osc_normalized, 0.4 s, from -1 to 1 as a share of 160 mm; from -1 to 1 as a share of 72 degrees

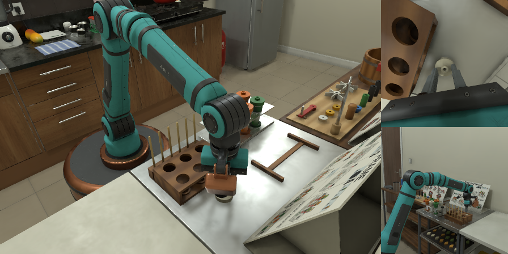R 788 -296 32, 0 0 -100, 94 34 0, 32. Camera 997 -751 570, -46 69 -56, 85 52 -5

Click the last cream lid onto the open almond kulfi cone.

[-0.001, -0.002, -0.014, 0.000, 0.000, 0.000, 0.98]
